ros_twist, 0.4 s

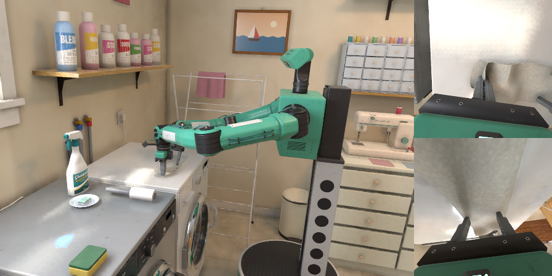R 689 92 18, -2 59 -81, -100 -4 -1, 61. L 673 245 17, 0 0 -100, 4 -100 0, 2. Camera 148 1584 603, 22 -94 -27, -97 -24 4

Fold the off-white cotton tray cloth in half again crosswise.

right_twist: {linear: {x: 0.000, y: 0.000, z: 0.000}, angular: {x: 0.00, y: 0.00, z: 0.00}}
right_gripper: {position: 0.062}
left_twist: {linear: {x: 0.000, y: -0.008, z: 0.052}, angular: {x: 0.00, y: 0.00, z: 0.00}}
left_gripper: {position: 0.000}
